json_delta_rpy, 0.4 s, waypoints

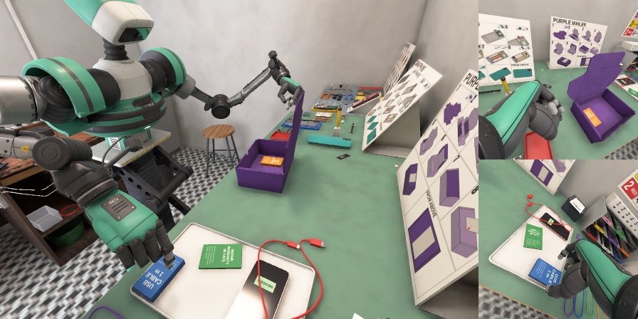R 433 -397 68, 0 0 -100, 99 -15 0, 41, tips 14 8 124, 15 85 125, 6 43 74, -10 41 66, -21 39 59. L 563 246 157, -12 -70 -71, -98 17 0, 0, tips 21 -44 81, 17 -48 124, 6 -43 75, -10 -40 67, -22 -38 60. Base. Camera 696 -570 395, -35 80 -49, 93 36 -8

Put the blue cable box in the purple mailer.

{"right": {"position": {"x": 3.8, "y": -0.3, "z": -35.2}, "rotation": {"roll": 0.0, "pitch": 0.0, "yaw": -0.5}, "thumb": {"thumb_x": -0.1, "thumb_y": -0.1, "thumb_z": 0.0}, "index": {"index_x": 0.0, "index_y": 0.2, "index_z": 0.0}, "middle": {"middle_x": 0.0, "middle_y": -0.2, "middle_z": -0.7}, "ring": {"ring_x": 0.0, "ring_y": 0.1, "ring_z": -0.4}, "little": {"little_x": 0.2, "little_y": 0.0, "little_z": 0.0}}, "left": {"position": {"x": -0.1, "y": 0.0, "z": 0.2}, "thumb": {"thumb_x": 0.7, "thumb_y": -0.3, "thumb_z": 0.4}, "index": {"index_x": 0.0, "index_y": 0.4, "index_z": 0.2}, "middle": {"middle_x": 0.0, "middle_y": 0.0, "middle_z": -0.1}, "ring": {"ring_x": 0.0, "ring_y": 0.0, "ring_z": -0.1}, "little": {"little_x": 0.3, "little_y": 0.2, "little_z": 0.2}}}
